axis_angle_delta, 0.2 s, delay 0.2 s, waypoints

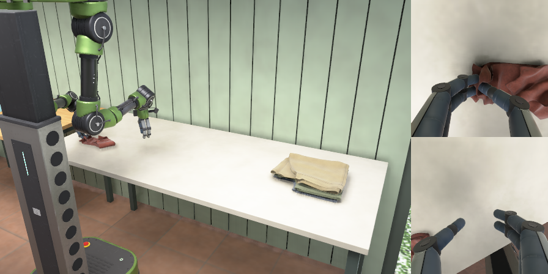R 379 -186 136, 0 0 -100, -56 -83 0, 50, tips 0 -34 146, 12 33 147, -12 33 147. L 388 263 27, 0 0 -100, 18 -98 0, 0, tips 0 6 141, 12 -8 144, -12 -9 144. Base. Camera -1003 -1319 856, 80 45 -39, 48 -88 -2

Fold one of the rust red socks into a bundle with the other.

right position: 0.0 0.0 0.0; gripper: 5.1; thumb: 0.0 0.1 0.0; index: 0.0 0.0 0.0; middle: 0.0 0.0 0.0
left position: -0.1 -0.5 1.6; rotation: 1.00 0.00 -0.01 4.5; thumb: 0.0 -1.4 -0.7; index: 0.0 1.3 -0.6; middle: 0.0 1.3 -0.6
base: 0.0 0.1 0.0
